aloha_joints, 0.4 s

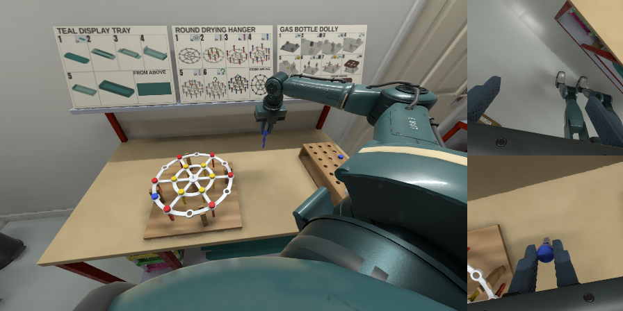R joints 99 78 -102 91 84 -79 44, 466 -506 1045, 17 -11 -98, -51 -86 0, 20. L joints -23 117 28 103 114 -87 24, 406 398 1162, 0 0 -100, 0 -100 0, 110. Torso joints 477. Base. Head -37 42. Camera 96 -51 1412, 59 -45 -67, -61 -79 0
[-0.403, 2.034, 0.480, 1.798, 1.991, -1.510, 0.417, 1.00, 1.735, 1.362, -1.775, 1.581, 1.458, -1.380, 0.772, 0.19, 0.477, 0.000, 0.000, 0.000, -0.653, 0.728]

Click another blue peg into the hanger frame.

[-0.403, 2.034, 0.480, 1.798, 1.991, -1.510, 0.417, 1.00, 1.737, 1.084, -1.819, 1.501, 1.485, -1.356, 0.969, 0.00, 0.477, 0.000, 0.000, 0.000, -0.652, 0.728]
